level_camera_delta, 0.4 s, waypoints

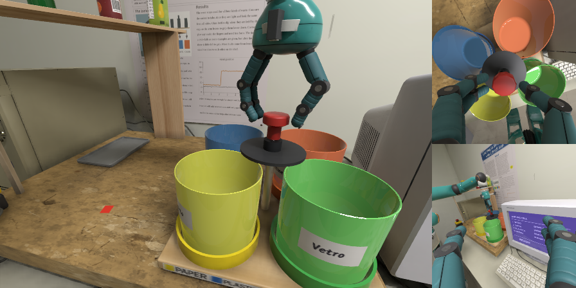R 416 -22 -59, -45 7 89, 89 13 44, 126, tips 0 -75 146, 12 74 147, -12 74 147. L 95 75 298, 1 100 1, 77 0 -63, 51, tips 0 34 145, 12 -34 146, -12 -34 147. Base. Head 30 23. Camera 283, 0 39 92, 100 0 0

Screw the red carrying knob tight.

R500501500500500500500 L500502500498397499501t500500500i500499500m500500500 B500500500 E500500
